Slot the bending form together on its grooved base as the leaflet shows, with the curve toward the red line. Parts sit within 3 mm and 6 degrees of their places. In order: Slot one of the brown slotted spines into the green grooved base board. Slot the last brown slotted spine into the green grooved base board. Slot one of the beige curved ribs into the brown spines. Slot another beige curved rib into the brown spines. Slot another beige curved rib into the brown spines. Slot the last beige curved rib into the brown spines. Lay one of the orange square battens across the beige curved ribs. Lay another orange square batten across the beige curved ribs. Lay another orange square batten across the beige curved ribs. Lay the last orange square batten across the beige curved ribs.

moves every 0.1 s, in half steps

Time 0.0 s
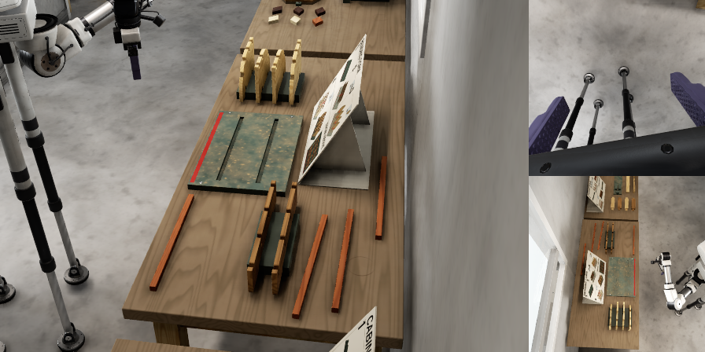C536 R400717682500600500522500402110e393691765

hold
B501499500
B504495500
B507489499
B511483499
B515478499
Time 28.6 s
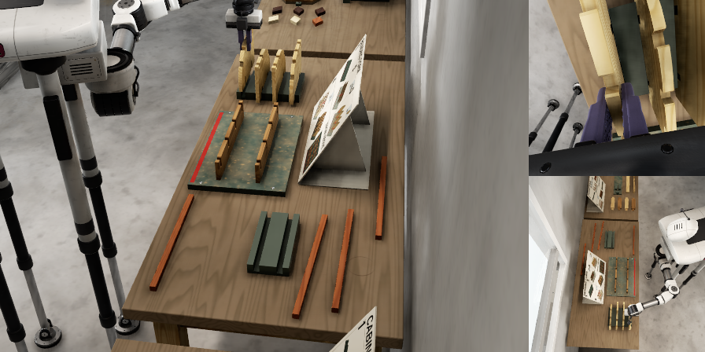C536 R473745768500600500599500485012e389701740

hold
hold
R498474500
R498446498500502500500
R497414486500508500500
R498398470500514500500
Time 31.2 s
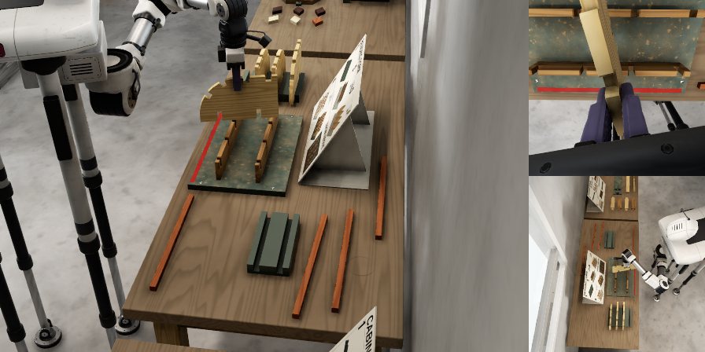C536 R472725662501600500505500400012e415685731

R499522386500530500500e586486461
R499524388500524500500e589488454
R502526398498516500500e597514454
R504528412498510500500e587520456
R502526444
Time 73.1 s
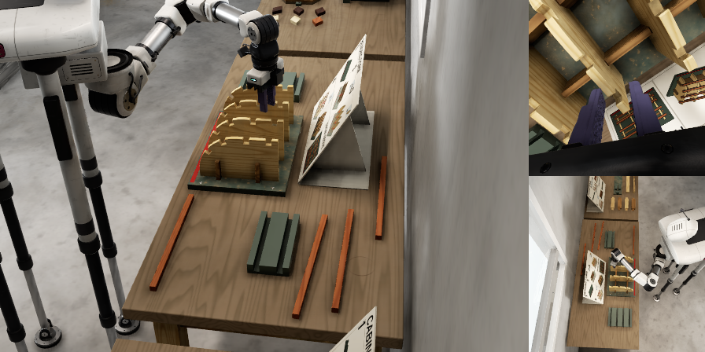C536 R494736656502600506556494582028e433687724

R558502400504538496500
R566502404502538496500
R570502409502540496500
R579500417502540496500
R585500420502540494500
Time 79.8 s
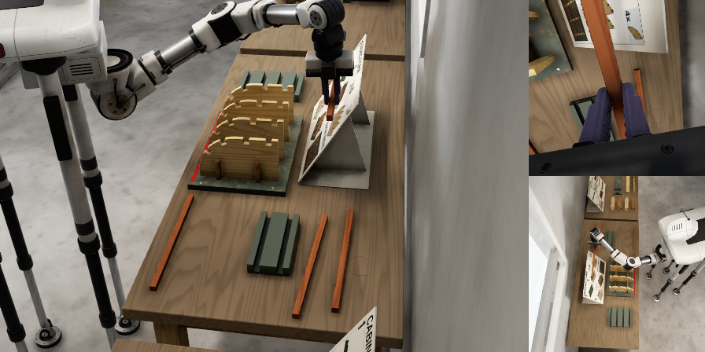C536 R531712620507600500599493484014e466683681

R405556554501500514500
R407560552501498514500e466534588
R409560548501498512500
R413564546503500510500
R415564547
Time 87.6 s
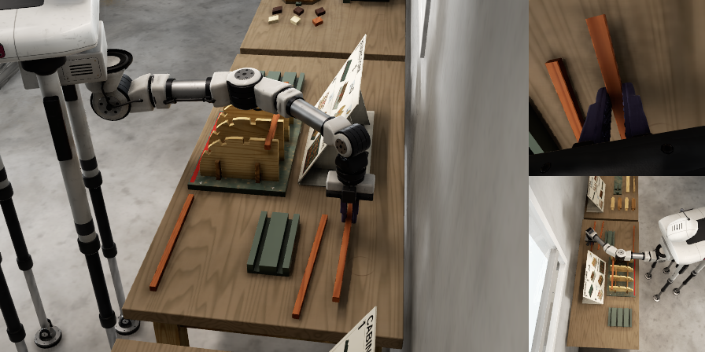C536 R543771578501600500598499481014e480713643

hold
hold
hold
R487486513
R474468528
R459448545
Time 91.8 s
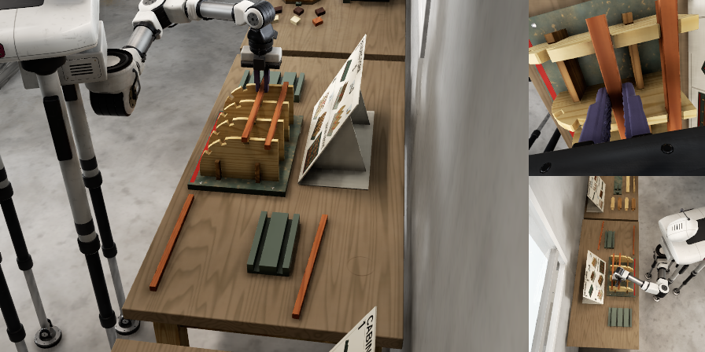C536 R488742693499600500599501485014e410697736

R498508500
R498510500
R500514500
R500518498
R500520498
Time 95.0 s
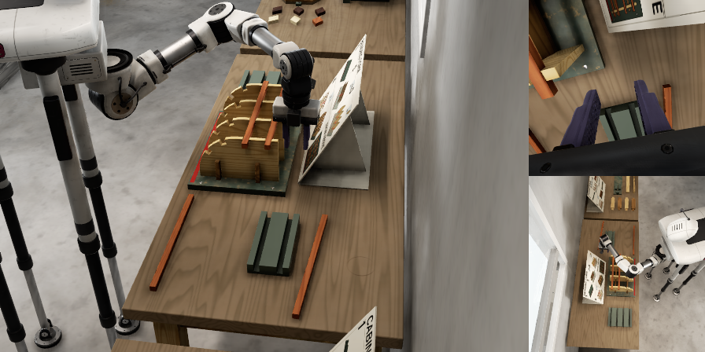C536 R512743614500600500598500480038e463688693

R532540398
R532544398
R532548400500502498500
R528554402500504498500
R526558404
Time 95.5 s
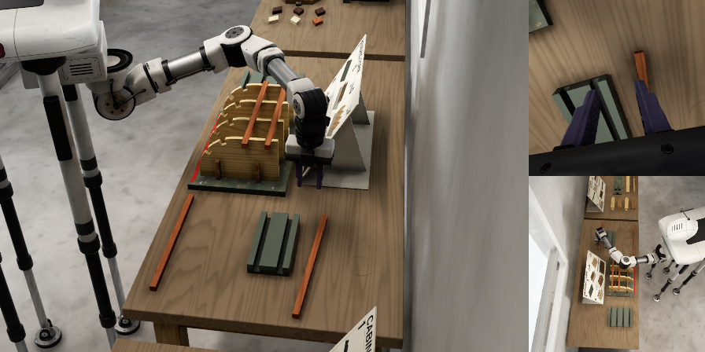C536 R519755588500600501597500477038e475695670

R526562410
R527568420
R521564447
R512554471
R507530490498502498500
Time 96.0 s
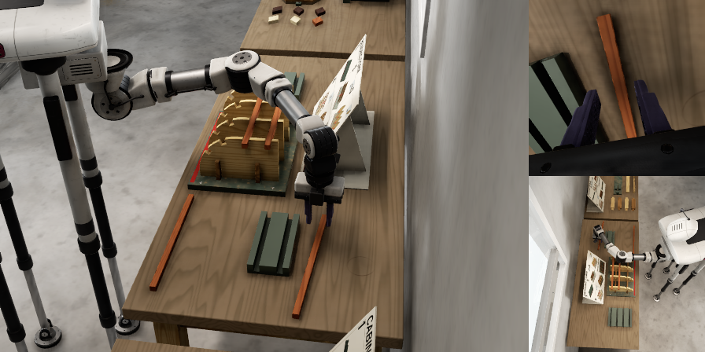C536 R524770573500600500597500477038e479705652

R502512496
hold
R500500502500500500500
R500502502
R502518502
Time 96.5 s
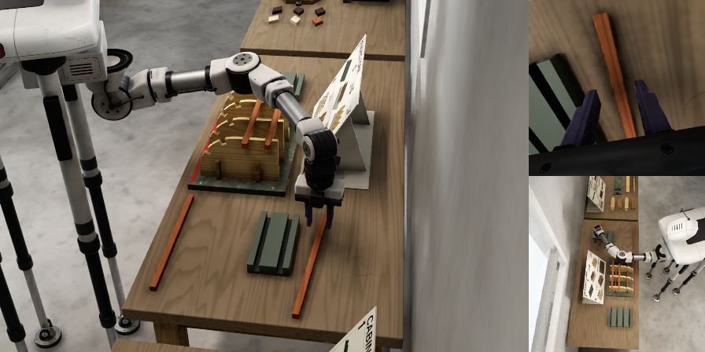C536 R524771573501600500597499476038e479706652

R502534502
R502540502
R500536500500500500492
R500526498
R502516498
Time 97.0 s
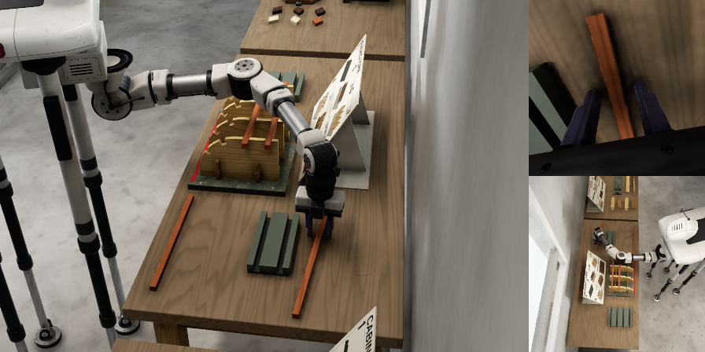C536 R524779573501600500597499476037e480710652

hold
R500502502
hold
R500500500500500500470
hold
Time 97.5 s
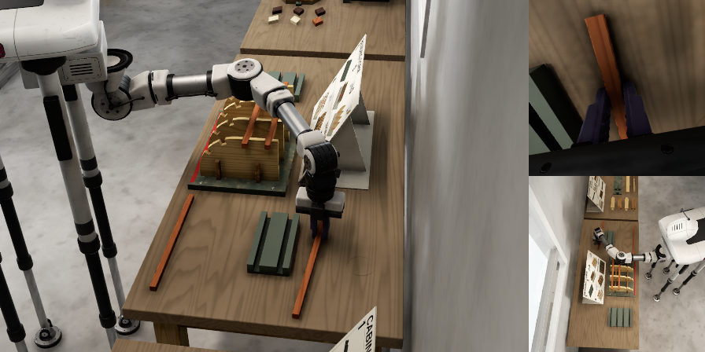C536 R524780573501600500597499476015e480711651

hold
hold
R500492500
R500476500
R500462500
R500456502
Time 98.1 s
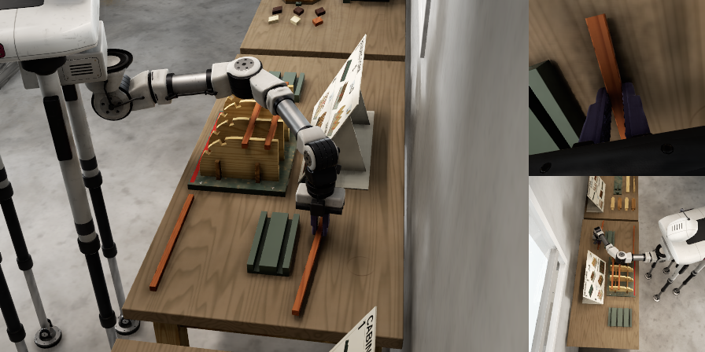C536 R524776573501600500597499476014e480709651

R502464500
R502480500
hold
hold
R496476504
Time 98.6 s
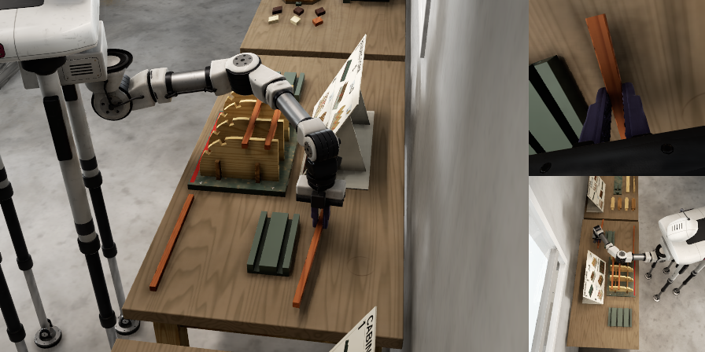C536 R525771573501600500597499476014e479706651

R491450513
R482428535500498498500
R472422558500498496500
R465426576498498494500
R457436587498498494500
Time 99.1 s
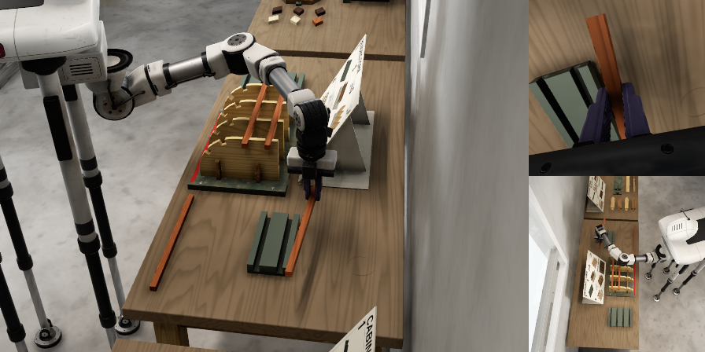C536 R519754584504600499597496477014e476696665

R456448593498498494500
R456456597497498492500e457476605
R454460599497498492500e455496607
R452460599499498492500e446496604
R452462597499498492500
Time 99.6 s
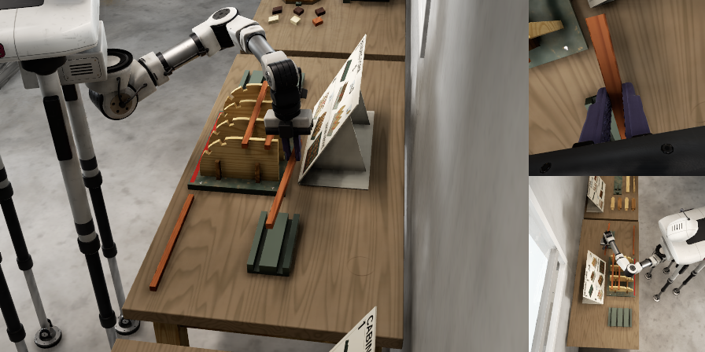C536 R508742609512599497597488479014e464690693

R452468597499496490500
R454474599497496490500
R454480603497498492500
R453484607497498492500
R451486607497498490500
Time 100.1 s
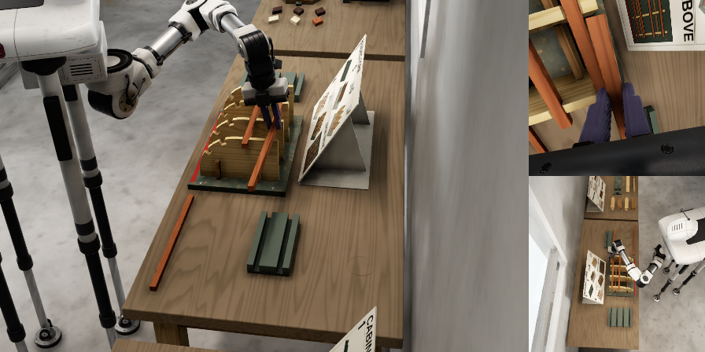C536 R496736635521598496596479481014e443689717

R451490609499496490500
R453494609499496492500
R455500609499498492500
R453504607497498490500e367538554
R453508605497498490500
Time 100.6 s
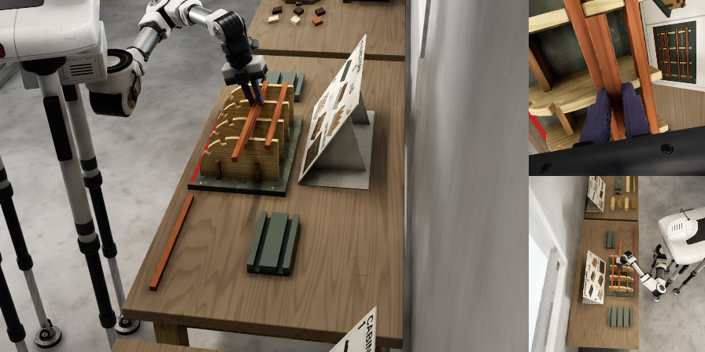C536 R484735663530595495594470484014e413698736

R452510603497498492500
R452514603500498494500
R452516603500498494500
R456520595500498496500
R463524582500498498500
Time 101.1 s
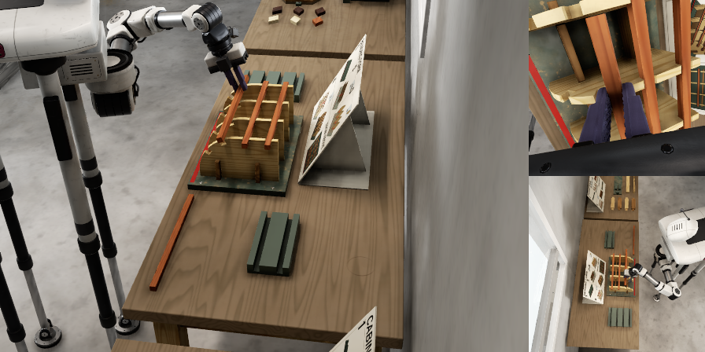C536 R473738689536593494592464486014e381713741

R481524551
R495520522
R502512504
hold
hold
R502502500
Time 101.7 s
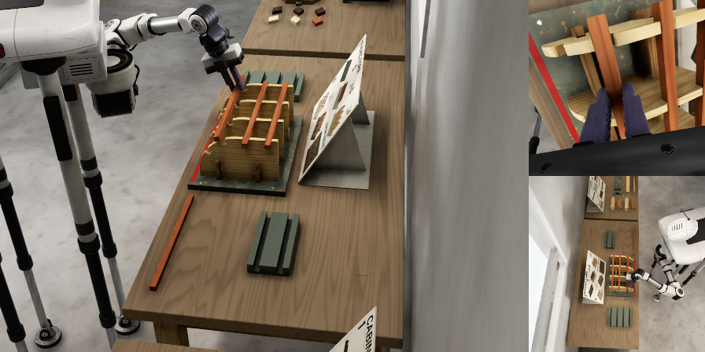C536 R470743696536593495592464486014e374718740

R504504500500500498500
R504506500
R504506500
R502506500
R502508500
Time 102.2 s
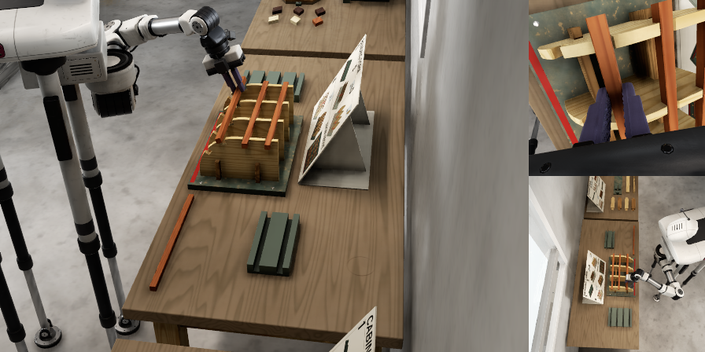C536 R471744696537593495592463486014e375719740

R502508500
R504510498
R506512498
R506516498
R506516500
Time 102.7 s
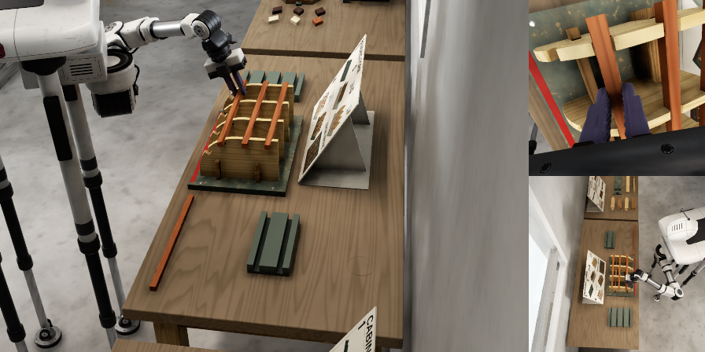C536 R472747696537593495592463486014e375721741

R506514500
R504508500
hold
hold
R502506500500500500516
hold
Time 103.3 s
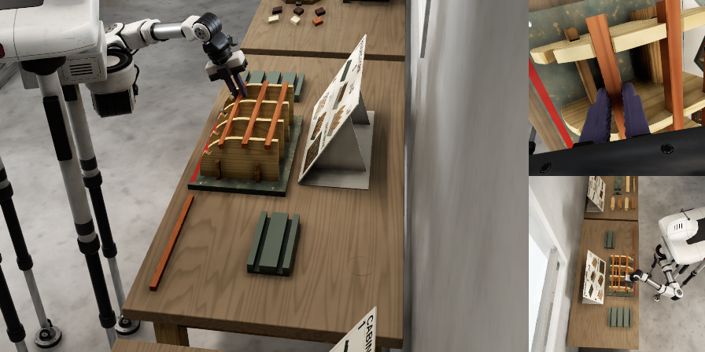C536 R473748695537593494592462486014e376722741

hold
hold
hold
hold
hold
hold
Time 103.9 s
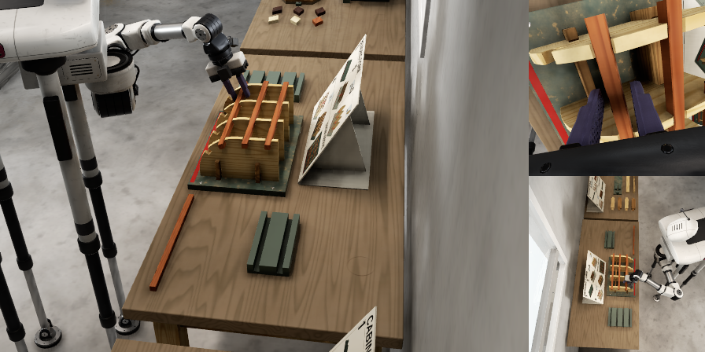C536 R473749695537593494592462486030e376722741

R492480501
R486462503
R482454505
R484460503
R490474503
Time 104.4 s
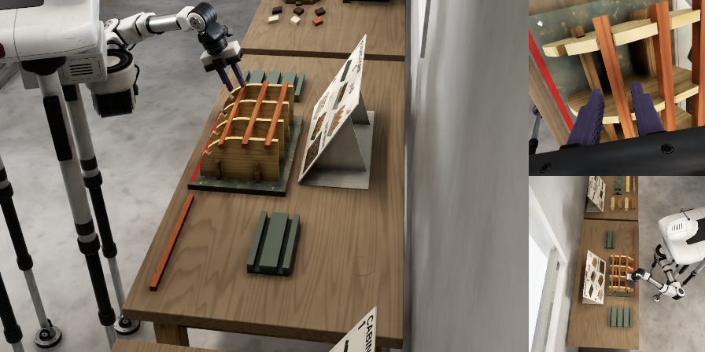C536 R470740696537593495592462486030e374718740

R498490500
hold
hold
B499500500
B493498500
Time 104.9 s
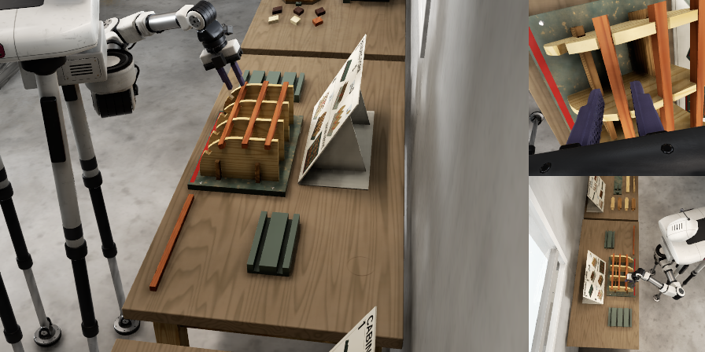C536 R470740696537593494592463486030e373717740

B481494500
B467489500
R496496498500500500500 B455485500
B447482500
B441480499
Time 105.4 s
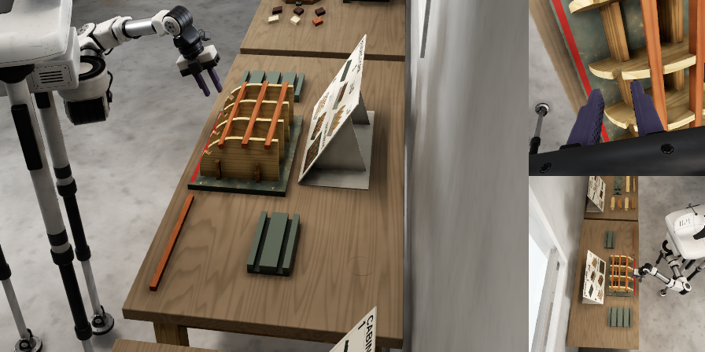C536 R451740686537593494592463486030e358717731

B439479499
B441480499
B448482500
B456485500
B468489500
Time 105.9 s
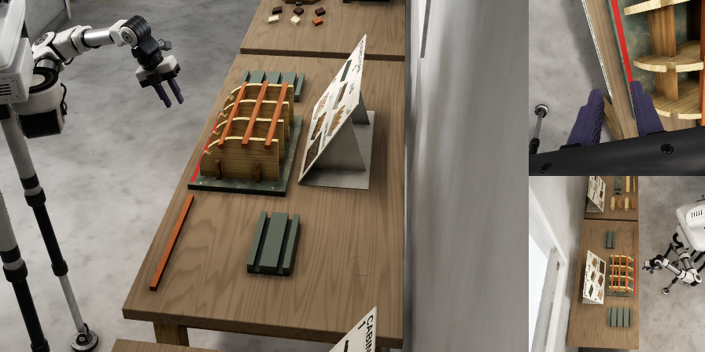C536 R426740671537593494592463486030e332717716

B481493500
hold
hold
hold
hold
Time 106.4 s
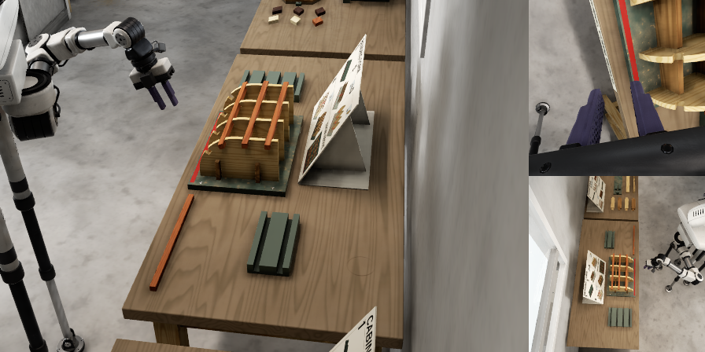C536 R423740669537593494592463486030e327717713

hold
hold
R499496480500500500508
R497494456500500502500
R501504426500500504500
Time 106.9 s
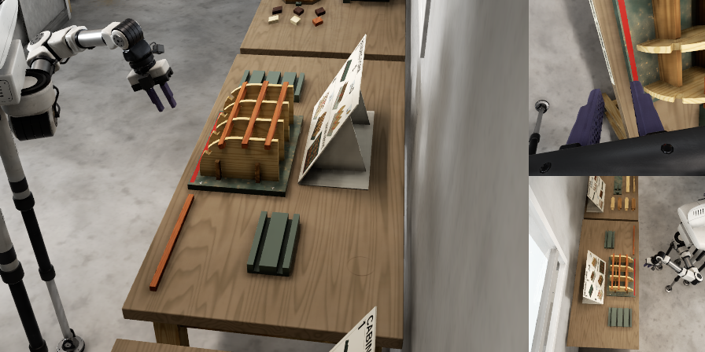C536 R423739663536593494592464486030e329715714

R508518403501500508500
R513532393501500510500
R515536393503500512500
R515538395501500514500
R515538395501500514500
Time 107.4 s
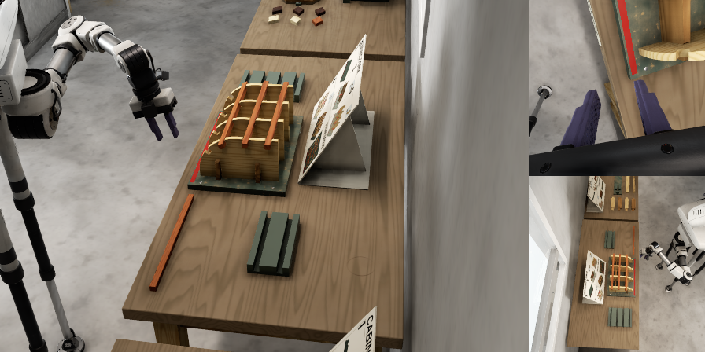C536 R426747636526596496595474486038e355703712

R514538397501500514500
R514536397503502514500
R513536395501502514500
R515536395501500514500
R513536395501500514500
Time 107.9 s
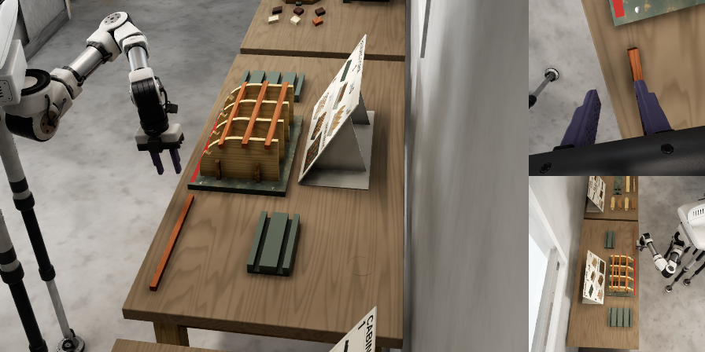C536 R429757609513599498598486485038e389695698

R511534395501500514500
R511534393501500514500
R511534393501500514500
R513536393501500512500
R514536397501500508500
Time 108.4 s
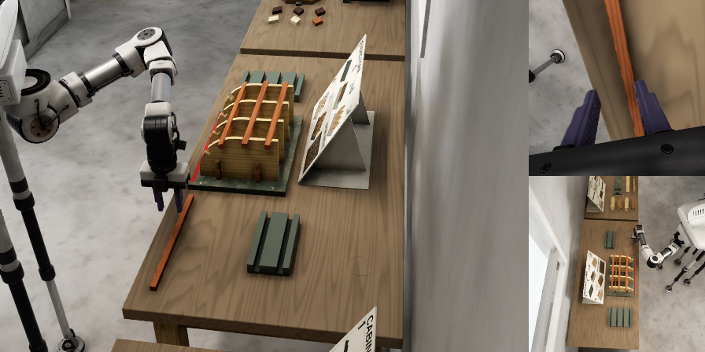C536 R432766581501600500599499485038e416697673

R513530417500500504500
R510522441
R506512470
hold
hold
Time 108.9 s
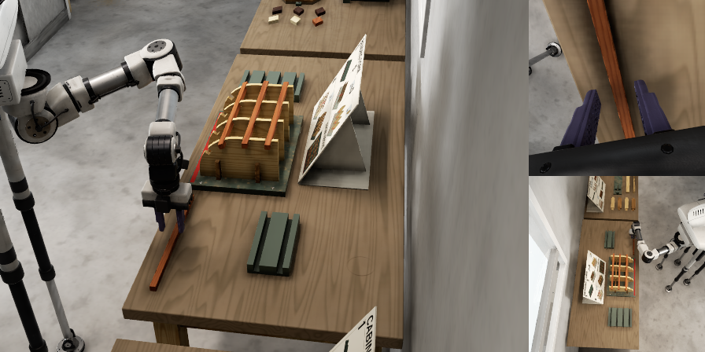C536 R434770571500600500599500485038e424699660

hold
hold
hold
R502498502
hold
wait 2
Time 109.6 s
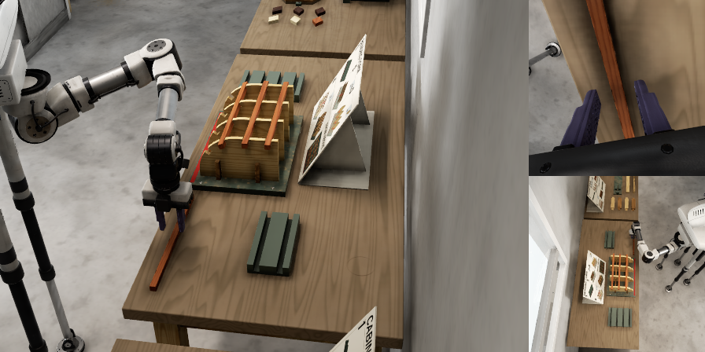C536 R434770571500600500599500485038e424699660

R500518500
R498536500
R498544502
R498536502500500500492
R498526500
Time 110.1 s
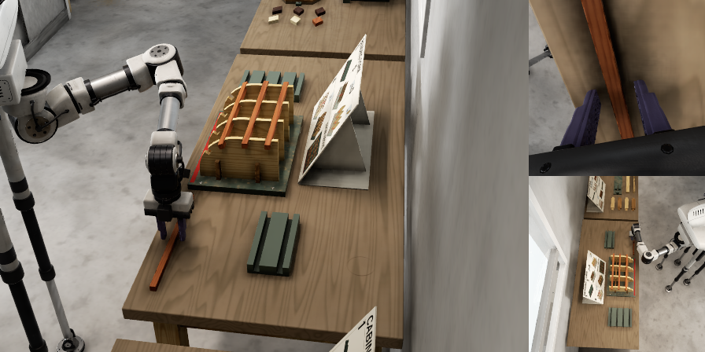C536 R434778571500600500599500485038e424703660

R500516500
R500508500
hold
hold
R500500500500500500470
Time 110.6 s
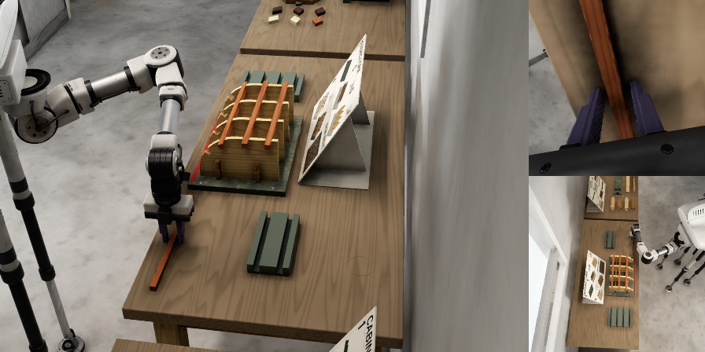C536 R434780571500600500599500485023e425704660

hold
hold
hold
R500498500
R500484500
R500470502
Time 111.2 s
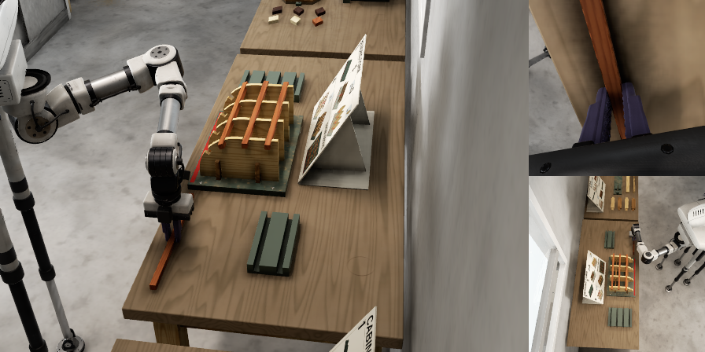C536 R434778571500600500599500485014e425703660

R500458502
R500456502
R500470500
hold
hold
hold
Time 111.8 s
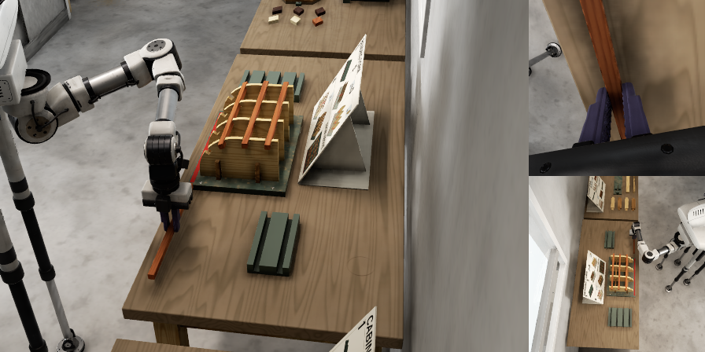C536 R434771572500600500599500485014e423699661

hold
R500476506e495496510
R501452518
R503436546
R505436574
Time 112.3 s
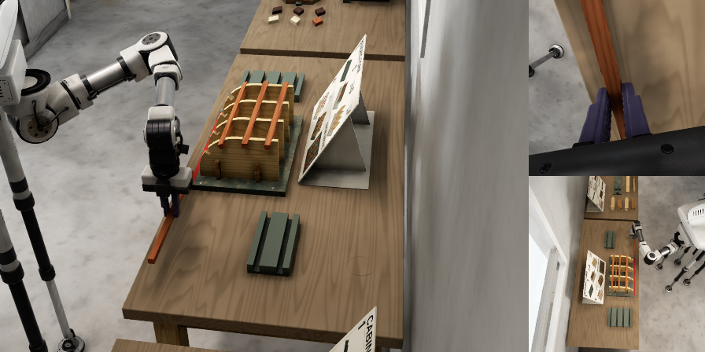C536 R434761578501600500599499485014e420697665

R508450598
R511470610
R511484614
R511490616500500498500
R513490613499500486500
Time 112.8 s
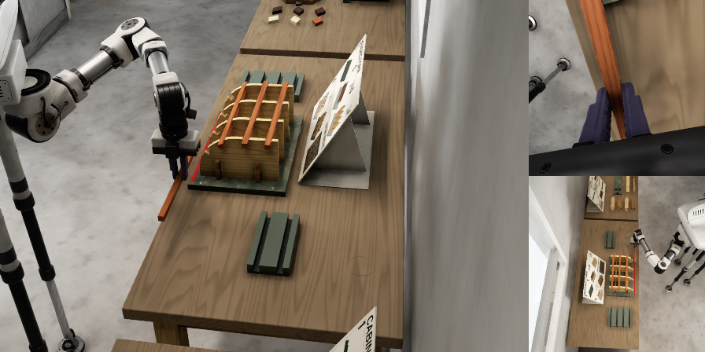C536 R437755603501600499599499485014e403696688

R517492611498500474500
R518494601496500466500
R520496591496500462500
R522494587495500460500
R522494587495500460500
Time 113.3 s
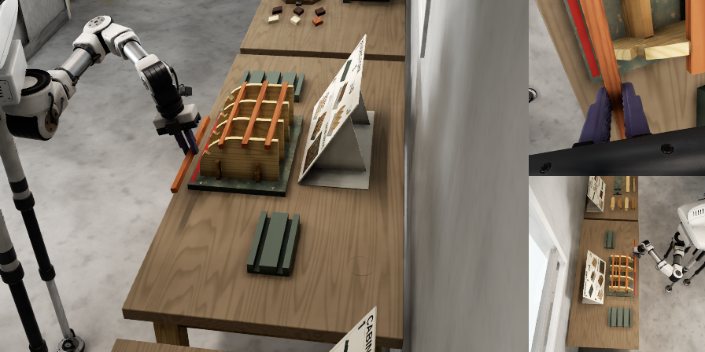C536 R443753631533594495593467486014e375702707

R520492587493500460500
R520492587493500460500
R518490589495500460500
R516492589495498460500
R518492591493498460500
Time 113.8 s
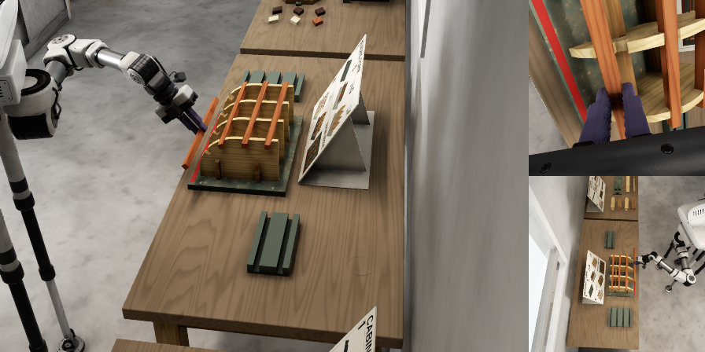C536 R448751654564576490576436489014e343718715

R520494591494500462500e399592486
R522500591496500470500e421578483
R523504583499498480500e453556485
R521508553499498490500e482528493
R517510521
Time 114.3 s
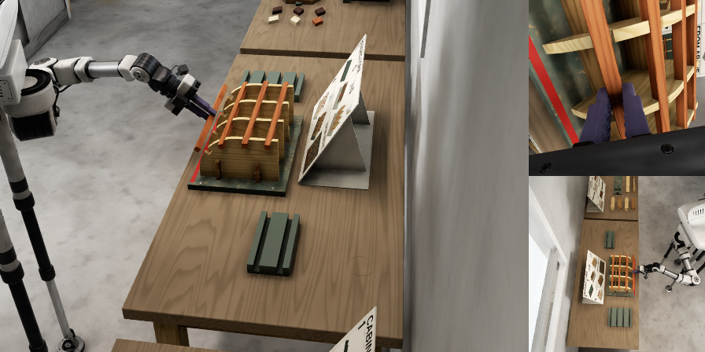C536 R453751673577562488562422491014e326735712

R510508503
hold
hold
hold
R502502500500502498500
R504502500
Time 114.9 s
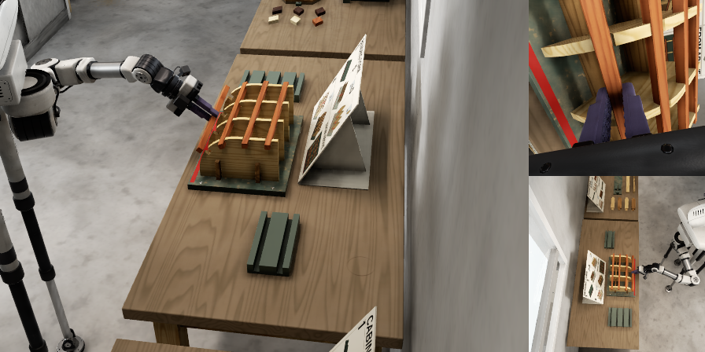C536 R454752673577562489562422491014e327736712

R506504500
R506504498
R506504500
R506504500
R508506499
